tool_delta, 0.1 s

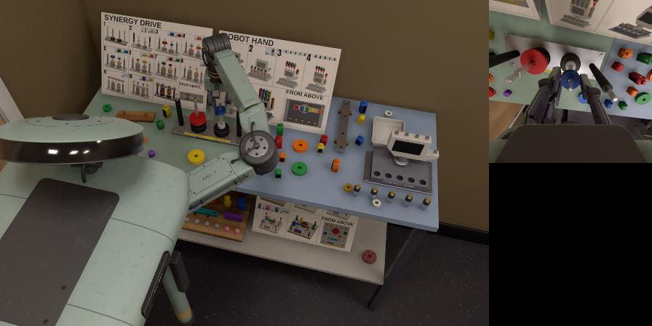R -84 1042 1048, 0 100 0, 100 0 -8, 32. Base. Camera 1175, 0 79 61, 100 0 0

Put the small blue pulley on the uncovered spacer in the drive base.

R501501536500500500468 B500500500
